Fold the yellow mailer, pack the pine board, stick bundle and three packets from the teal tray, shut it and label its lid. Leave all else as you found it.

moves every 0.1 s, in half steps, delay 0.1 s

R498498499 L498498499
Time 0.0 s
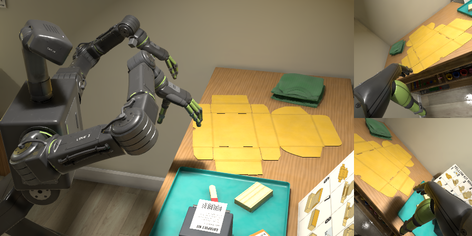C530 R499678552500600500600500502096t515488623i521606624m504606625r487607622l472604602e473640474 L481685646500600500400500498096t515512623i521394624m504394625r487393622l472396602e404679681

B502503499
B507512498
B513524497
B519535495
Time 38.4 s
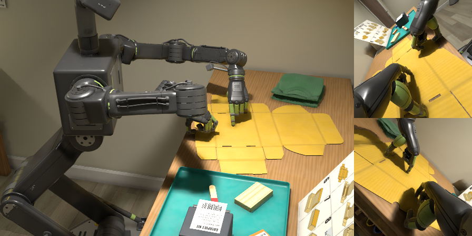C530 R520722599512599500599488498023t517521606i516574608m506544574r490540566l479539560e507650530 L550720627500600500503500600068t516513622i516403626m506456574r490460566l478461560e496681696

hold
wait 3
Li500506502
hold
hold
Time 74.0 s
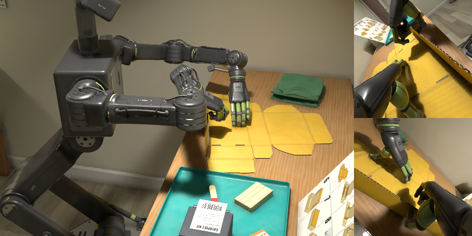C530 R526711603506600500600494498023t517521605i516574607m506544574r490540566l479539560e507657527 L552724634501600501502499600096t515537606i521371607m504369608r488369604l469375584e494682698

R472506499501500490500t500499501
R482504500500500494500t500499501 Lm502511506
R490504499
hold
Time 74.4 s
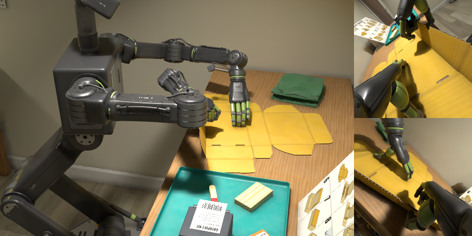C530 R522713603511599500599489498024t517520606i516574607m506544574r490540566l479539560e507657529 L552724634501600501503499600096t515537606i521371607m504369608r488369604l469375584e494681698

hold
R498498499501500498500
R494500498500500497500
R487504497500500494500
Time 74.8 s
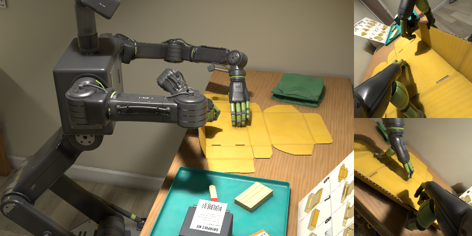C530 R522713603511599500599489498024t517519606i516574607m506544574r490540566l479539560e507657529 L552724634501600501503499600096t515537606i521371607m504369608r488369604l469375584e494681698

R482508500499500492500 Lm503511505
R479510500499500492500
R474510499499500492500
R473508498499500492500
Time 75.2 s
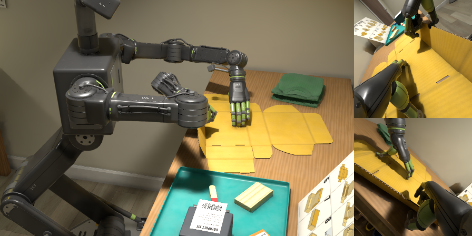C530 R517715603518598500598482498024t517519606i516574607m506544574r490540566l479539560e508659532 L552724633501600501503499600096t515537606i521371607m504370608r488369604l469375584e494681698

R471506496
R470500498502500501500
R474496496500500503500
R476494495500500503500e502494504
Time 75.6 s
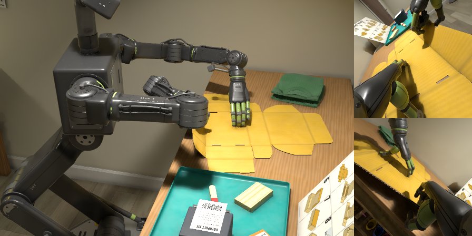C530 R512716602519598500598481498024t517519606i516574607m506544575r490540566l479539560e508661534 L552724633501600501503499600096t515537606i521371607m504370608r488369604l469375584e494681698

R478494495500500503500
R483494496 Lm502510506
R491496498499500502500
hold
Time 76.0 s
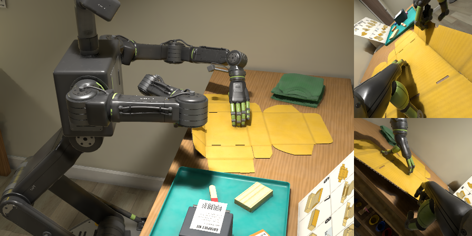C530 R508715602518598500598482498024t517519606i516574607m506544574r490540566l479539560e508660535 L552724634501600501502499600096t515537606i521371607m504370608r488369604l469375584e494682698

hold
hold
hold
R503492497502500501500
R508484494502500504500
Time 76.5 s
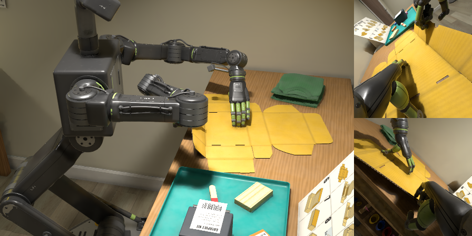C530 R509714601516599500599484498024t517519606i516574607m506544574r490540566l479539560e508660534 L552724634501600501503499600096t515537606i521371607m504369608r488369604l469375584e494682698

R512478492500500506500
R512474492501500508500
R512468489501500508500
R512466486501500508500e494462474
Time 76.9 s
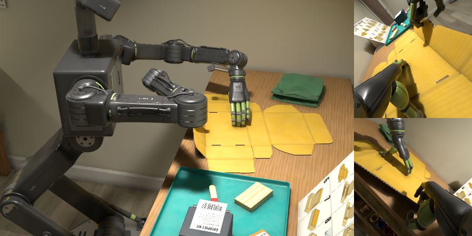C530 R511709600511599500599489498024t517519606i516574607m506544574r490540566l479539560e507657529 L552724634501600501503499600096t515537606i521371607m504370608r488369604l469375584e494682698

R512468486e491448479
R509470487e492460482
R503478487
R502480489500500500500
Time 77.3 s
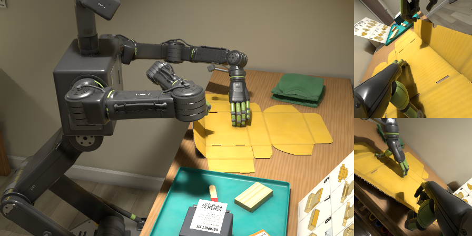C530 R513703597509600500600491498024t517519606i516574607m506544574r490540566l479539560e506648524 L552724634501600501503499600096t515537606i521371607m504370608r488369604l469375584e494682698

hold
hold
hold
R499506504 Lm501510505
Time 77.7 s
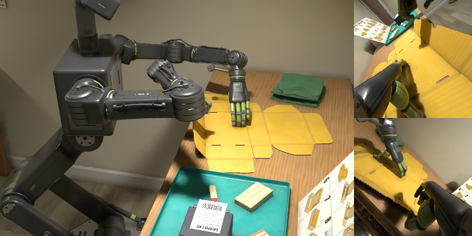C530 R513702596509600500600491498024t517519606i516574607m506544574r490540566l479539560e505648523 L552724634501600501503499600096t515537606i521371607m504370608r488369604l469375584e494682698

R499512507500500497500
R499516510
R499516510501500496500
R499518510500500494500
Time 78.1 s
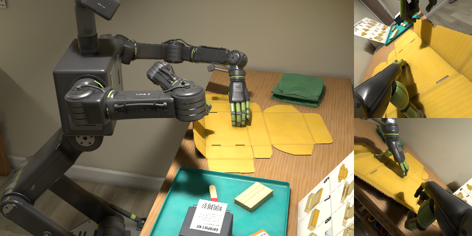C530 R514706599511599500599489498024t517519606i516574607m506544574r490540566l479539560e506650526 L552724634501600501503499600096t515537606i521371607m504370608r488369604l469375584e494682698

R501520508500500494500
R505524510501500496500
R509528508500500494500
R513528506500500494500
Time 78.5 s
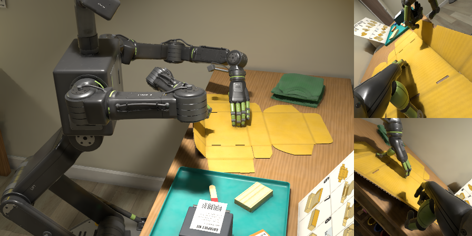C530 R515712601515599499599485499024t517519606i516574607m506544574r490540566l479539560e507654530 L552724633501600501503499600096t515537606i521371607m504370608r488369604l469375584e494682698

R520522504501500496500e500508506 Lm502509504
R530506502500500503500
R537490500501500511500
R541484498501500514500
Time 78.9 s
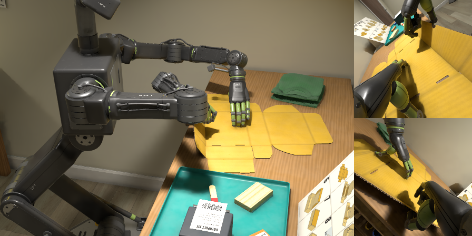C530 R521713601512599499599488498024t517519606i516574607m506544574r490540566l479539560e507654528 L552724634501600501503499600096t515537606i521371607m504370608r488369604l469375584e494681698

R544484498501500514500 Lm502509505
R545492497501500511500
R545500497501500508500
R541506498500500506500e498498496
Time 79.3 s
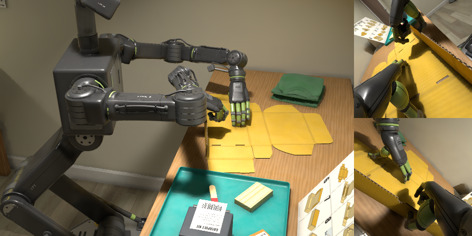C530 R531712601503600500600497498025t517518607i516574607m506544574r490540566l479539560e507654525 L552724634501600501503499600096t515537606i521371607m504370608r488369604l469375584e494681698

R537510497502500504500t499501499
R533510499 Lm502509506
R530512499
R523516498498500496500
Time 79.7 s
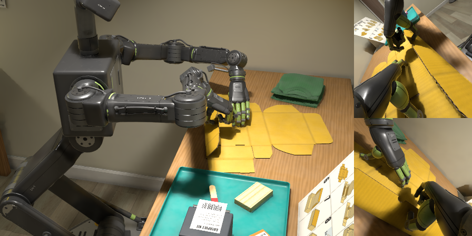C530 R538714601501600500600499499025t516518607i516574607m506544574r490540566l479539560e507655525 L552724634501600501502499600096t515537606i521371607m504369608r488369604l469375584e494682698

R518516497500500494500t500502499
R518520497500500494500
R518526497500500494500
R515526497t501503499
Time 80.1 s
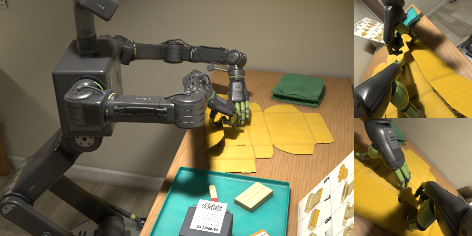C530 R541716602504600500600496499025t515519606i516574607m506544574r490540566l479539560e507656526 L552723634501600501502499600096t515537606i521371607m503372609r488369604l469375584e494682698

R512530495500502497500 Lm503506503
R514532493t503502500
Lm504505503
Lm504504503
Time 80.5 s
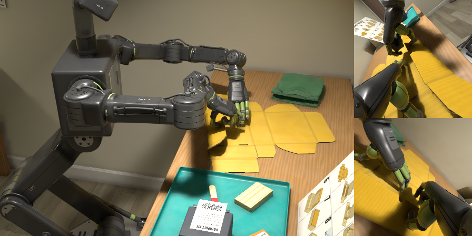C530 R541716602505600500600495499023t515520605i516574607m506544574r490540566l479539560e507657526 L551723634501600502502498600096t515537606i521371607m503372609r488369604l469375584e494682698

Rt503500501 Lm505504503
Rt504500501 Lm505503503
hold
Rt504499501
Lm505503502
hold
Rt504499501 Lm505502502
hold
Rt504499502
Lm504502502
Rt505499502
hold
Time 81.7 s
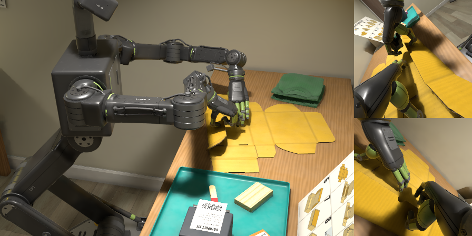C530 R542716601505600500600495499025t516519606i516574607m506544574r490540566l479539560e507657526 L551723634501600502502498600096t515537606i521371607m505369608r488369604l469375584e494682698

hold
Lm503502502
hold
hold
Lm503501502
hold
Rt505500502
Lm502502502
hold
hold
hold
hold
Rt505501502 Lm501502502
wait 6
R504524498
R500516497499502502500
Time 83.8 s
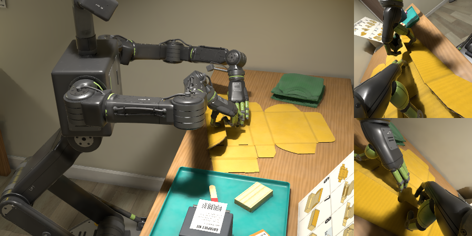C530 R542716601505600500600495499025t517519606i516574607m506544574r490540566l479539560e507657525 L551724634501600502502498600096t515537606i521371607m505369608r488369604l469375584e494682698

R494510498
R489502498499500502500t504501502 Lm500503502
R483494498500500503500
R476486498 Lm498503503
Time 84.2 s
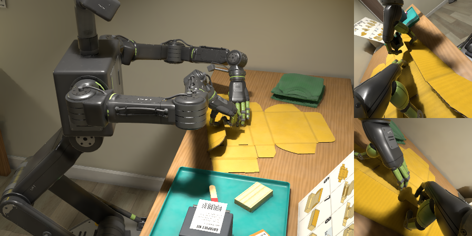C530 R540715601502600500600498498024t520520608i516574607m506544574r490540566l479539560e507656525 L552724634501600501503499600096t515537606i521371607m506369607r488369604l469375584e494682698

R467484498500500500500t501501501e500482500
R462484499t500501500 Lm497504504
R460486500500500497500
R456492499500500494500t499501499 Lm497504503
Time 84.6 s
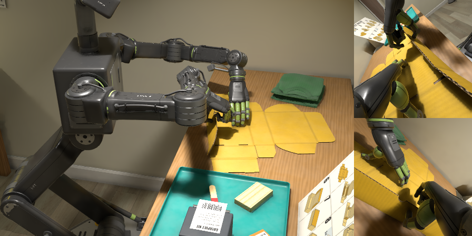C530 R531712601503600500600497498024t521520608i516574607m506544574r490540566l479539560e507653525 L552724634501600501503499600096t515537606i521371607m505369608r488369604l469375584e494681698

R453494499499500492500t498500499
R453500499499500489500t497499499
R456506499500500487500t497499499 Lm497504503
R463508497501500490500
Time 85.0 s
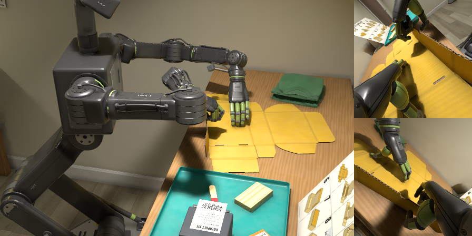C530 R523712601511599500599489498024t518520607i516574607m506544574r490540566l479539560e507654527 L552724634501600501504499600096t515537606i521371607m505369608r488369604l469375584e494681698

R474490496500500494500e501490508 Lm497504504
R484472494t499500500e497476503
R490464494
R495464493 Lm497504504
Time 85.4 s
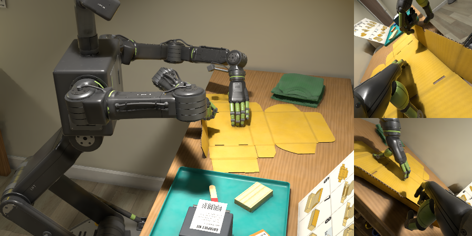C530 R519708600514599500599486498024t516520606i516574607m506544574r490540566l479539560e507650527 L552724634501600501504499600096t515537606i521371607m504369608r488369604l469375584e494682698

R498470493
R495476493
R495478493 Lm496504503
R498480493
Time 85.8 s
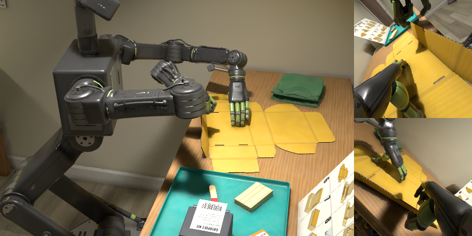C530 R518701599514599500599486498024t516520606i516574607m506544574r490540566l479539560e506647526 L552724634501600501504499600096t515537606i521371607m504369608r488369604l469375584e494682698

R498488496
hold
hold
hold
hold
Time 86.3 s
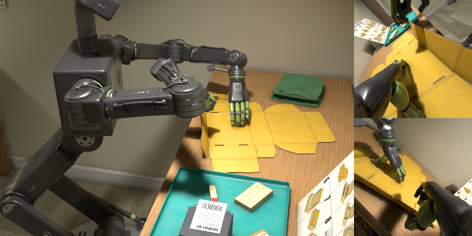C530 R518700599514599500599486498024t516520606i516574607m506544574r490540566l479539560e506647526 L552724634501600501504499600096t515537606i521371607m504370608r488369604l469375584e494682698

R502496489500494500500 L498492499t500496504i500505504m498507506r500505505l502505505
R505492478500488503500 L498474499t500491508i500511509m499512509r500511509l503510510
R508488475500488503500 L498458496t500488510i500511510m501513510r500512510l502510510
R504488477500488503500 L498452496t500490507i500510508m502509506r500513509l501508507e507472501
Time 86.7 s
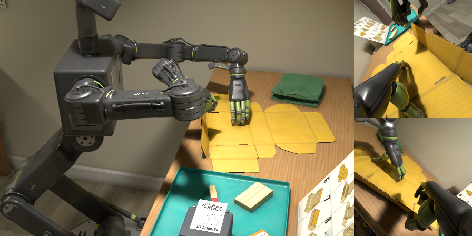C530 R520699595512599500599488506024t516520606i516574607m506544574r490540566l479539560e504646519 L552718634500600504504496600096t515527614i521381616m503381618r488380614l473388596e495679698

R505490476499486504500 L497454500t500493505i500512508m501511507r500512508l499506504
R509490474499484504500 L497462500500496500500t500495503i500510506m500510506r500510506l499506504
R509490471499482504500 L496470499498488499500t500496502i500506503m500504503r500505503
R510490467499480507500e473496445 L494472498496482499500t500495503i500506503m500505503r500506502l500502502
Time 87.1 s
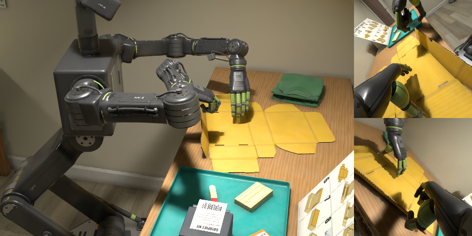C530 R522697589508600500598492519024t516520606i516574607m506544574r490540566l479539560e500646509 L552710634500600503497497600096t515520619i521391622m504391624r488391620l472397603e495675699

R513488464499480507500e469496441 L490472496494478498500t500492504i500505502m500505501
R514488459499480507500 L485472495495474496500t500492504r500505501l500501501
R515492458499478507500 L481474494494472498500t500495502i500504501m500505500r500504500l500501501
R519492456499474507500 L481472491494472498500t500492502i500503501m500506500r500505500
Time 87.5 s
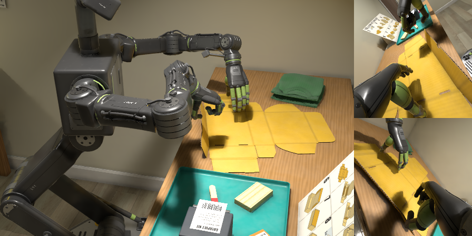C530 R525695582503600500594497533024t516520606i516574607m506544574r490540566l479539560e492646496 L549705633502600500480501598096t515512623i521396625m504396625r488396621l472398603e491674705

R521496452499472504500 L477474490494470498500t500497501i500505501r500505500l500503502
R520498446500472503500 L472474489493468496500t500493501i500507500m500506500r500506500
R521498442499470502500 L466476487493466496500t500493500i500506500m500505500l500503502
R524498441500468500500 L461478484493464496500t500493500i500505500m500506500r500505500l500504502
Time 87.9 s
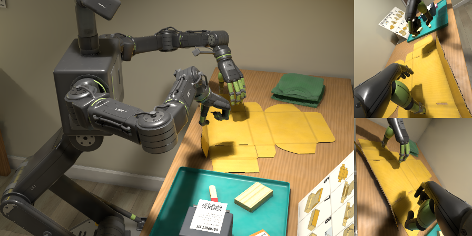C530 R530695570500600500585500553024t516520606i516574607m506544574r490540566l479539560e483649485 L544700631505600496457506590086t515504624i521404625m504403625r488403621l472402605e485672710

R528500440500466500500 L459480483493464496500t500494500i500504500m500505500r500505500l500504502
R529502438500466500500 L459484483493464496500t500495501i500504501m500502501r500507500l500507503
R529506435500466500500 L459486483493464496500t500484501i500509501m500505501
R528508434500466500500e476512482 L460490482491464498500t500495500i500505500m500505500r500506500l500504502
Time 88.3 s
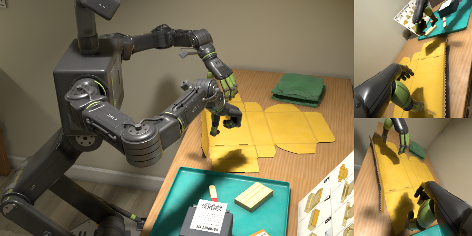C530 R537696555499600500566500575024t516520606i516574607m506544574r490540566l479539560e475653478 L534696626511599492432513572066t515492625i521412626m504410626r488411621l472409609e481671714

R531508434500466497500e484508488 L465492483491462498500i500502499r500505500l500505501
R532506435500468497500e494514495 L468494483493464496500t499499499i500501499m500505499r500505500l500505500
R531508437500468500500 L470498482495466496500i500504500m500505500r500504500l500505500
R530510441500470500500 L473502482497466495500t500496500i500506500m500505500r500505500l500504500
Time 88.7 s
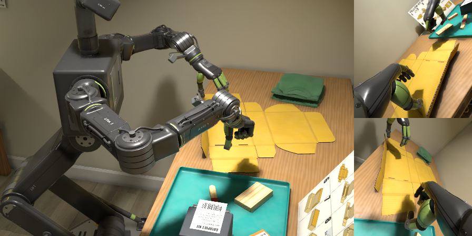C530 R543698542500600501549500587024t516520606i516574607m506544574r490540566l479539560e473656476 L528695623516598491417518553061t515491624i521414625m504415625r488416621l472415609e483672713

R528512443498470499500 L476504479498468493500t500495500i500505500m500505500l500503500
R529512445498472499500 L479504479498470493500t500495500i500505500m500505500r500505500l500504500
R526512448498474499500 L480504480500472494500t500496500i500504500m500505500
R526512451498476499500 L479506482500474494500t500494500i500504500m500501500r500504500l500503500e540506453
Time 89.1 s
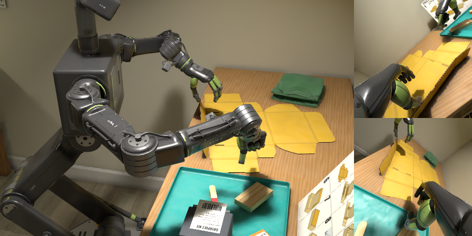C530 R550701529500600501529499596024t516520606i516574607m506544574r490540566l479539560e477659479 L524697619522597493408523531050t515485624i521421625m504421625r488422621l472419609e491675704

R524512454497478500500 L480504483498476496500t501484498i500509499m500504499
R521512460499480502500 L483506483498478496500t500499500i500501500m500501500r500503500l500503500
R520510462500482500500 L486508483500480497500t500494499i500504500m500504500
R519508463498484499500 L486506485500482497500t499504501i500500501m500503501r500502500l500503500
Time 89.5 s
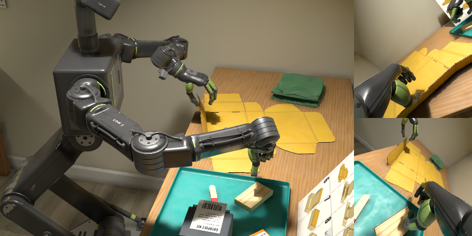C530 R555704520500600501514499599024t516520606i516574607m506544574r490540566l479539560e483661484 L521698615527596496405527515039t515478624i521425625m504424625r488425621l472423609e499678693

R516510466498484499500 L485506487501484496500t500497500i500502500m500500501e526504454
R516510469498486499500 L483508486500486494500t500501501i500502500m500503500r500502500l500503500e525490458
R515508471498486499500 L485508484498486496500t500497500i500503500m500501500e529454464
R512506474497488500500 L489506491500486497500t500501500i500501500m500501500l500501500e529424472
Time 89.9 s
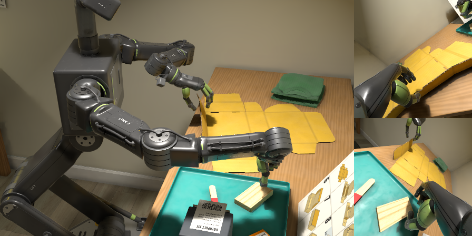C530 R560707511500600500501500600024t516520606i516574607m506544574r490540566l479539560e489661490 L518700611531595499405531502034t515477624i521429625m504427625r488427621l472426609e505674683

R507504485499494502500 Lt500501500m500501500e516444485
R500500497500498500500 L497500503500496500500
hold
hold
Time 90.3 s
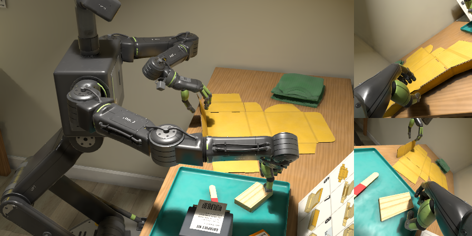C530 R560708510500600500499500600024t516520606i516574607m506544574r490540566l479539560e491662493 L517701611531595501405531499035t515478624i521429625m504428625r488427621l472426609e507667681

hold
R499498502
hold
L499500504
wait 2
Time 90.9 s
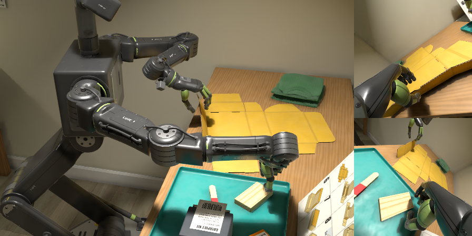C530 R560708510500600500499500600024t516520606i516574607m506544574r490540566l479539560e491662493 L518701611531595501405531499035t515478624i521429625m504428625r488427621l472426609e507667682

hold
Rt504502501i500503502m500500501
Rt525514504i500519508m499499515r500499505l500500501
Rt545535497i502543506m498529545r498507532l499500516
Rt547553483i504559491m498582544r494547553l492521540
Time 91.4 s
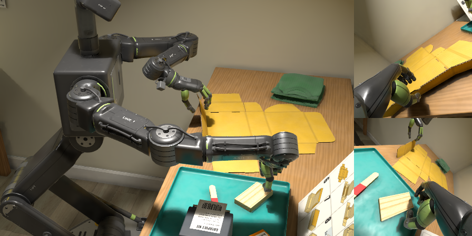C530 R560708510500600500499500600022t541532611i516595616m505545594r491539576l479538563e491662493 L518701611531595501405531499035t515478624i521429625m504428625r488427621l472426609e507667682

Rt525562469i508545485m499602514r491592534l483564537
Rt497554468i509522487m500577486r493593501l481578511
Rt486533479i507509492r499556482l487561486
Rt486514493i503505494m500510491
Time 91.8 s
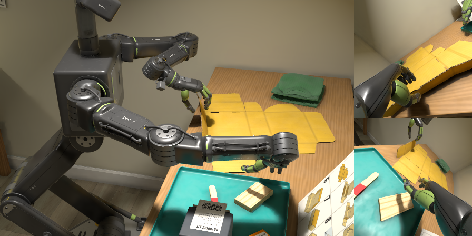C530 R560708510500600500499500600028t563600575i526640601m504646609r481636606l460614594e491662493 L518701611531595501405531499035t515478624i521429625m504428625r488427621l472426609e507667682

Rt492503501m500507493r501508492l500509491
Rt496501501i500501498r500506494 L499502502m500501500r500501500e500494506
Rt498501500 L502510501499500502500e499490510
L506518502499500504500t500497500i500502500l500501500e496488510
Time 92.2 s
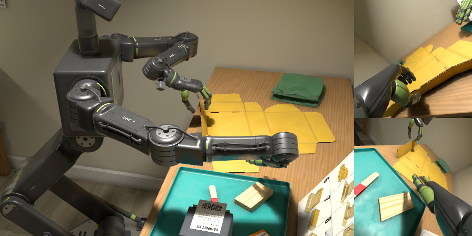C530 R560708510500600500499500600030t555603575i527643597m504653602r482645598l460623585e491661493 L518702611530595500405530499035t515478624i521429625m504428625r488428621l472426609e506666682

Rt500501499 L509524502500500506500t501493499i500504500m500502500e498484511
L511526502500500506500t500498500i500501500m500501500r500502500l500502500e498488511
Rt501500500 L511528502500500506500t500501500m500501500e496502510
L510526501499500504500i500499500m500501500
